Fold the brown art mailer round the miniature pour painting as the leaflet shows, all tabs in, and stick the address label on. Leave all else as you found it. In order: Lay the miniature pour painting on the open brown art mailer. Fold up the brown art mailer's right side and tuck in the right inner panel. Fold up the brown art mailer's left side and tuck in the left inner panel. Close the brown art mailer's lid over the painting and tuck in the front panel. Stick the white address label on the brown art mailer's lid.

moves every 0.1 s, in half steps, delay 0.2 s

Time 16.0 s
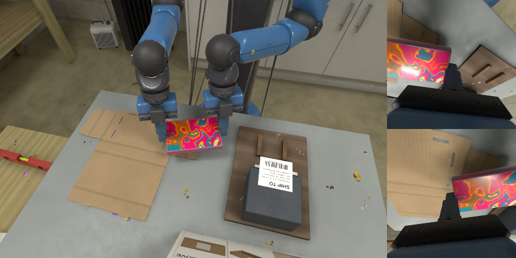C554 R475638340501597474599502510000e478591434 L517638344506597475599497511000e576595408

B501500495
B501500493
B502500490
B502500488
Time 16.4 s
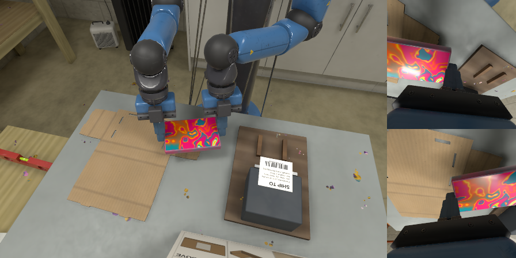C554 R474638340500597474600502509000e478591435 L516638344505597475599497510000e575595408

B502501487
B502501485
B503500484
B503500483
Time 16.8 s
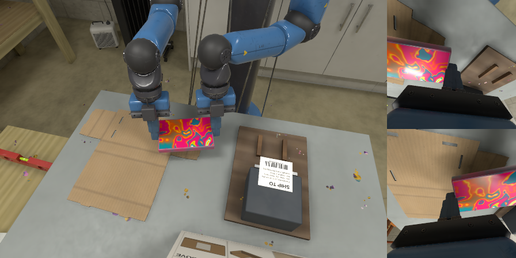C554 R469638342499597474600502505000e477591436 L511639344504597474600497507000e574595406

B502501483
B502501484
B503500485
B503500486
